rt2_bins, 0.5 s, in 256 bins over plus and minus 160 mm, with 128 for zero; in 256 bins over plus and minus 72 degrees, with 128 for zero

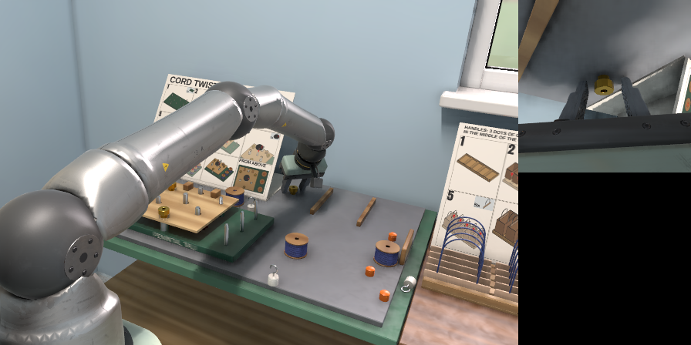R 836 20 31, 37 37 -85, -71 71 0, 43. Base. Camera -250 -387 539, 84 40 -38, 44 -89 5

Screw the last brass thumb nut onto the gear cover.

0 128 128 127 128 128 128 254 128 128 128
